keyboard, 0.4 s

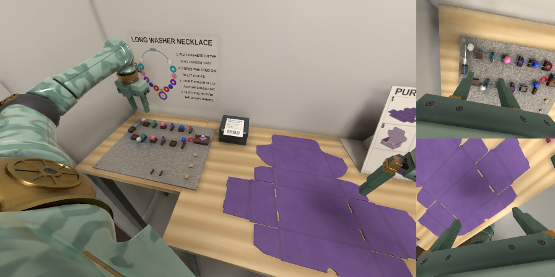R 366 278 120, 0 100 0, 79 0 -62, 110. L -287 333 562, 1 100 6, 96 1 -30, 50. Base. Head 38 42. Camera 453, 0 67 74, 100 0 0

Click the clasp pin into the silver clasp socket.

L> d47 r32 s34 k3 e4 j1
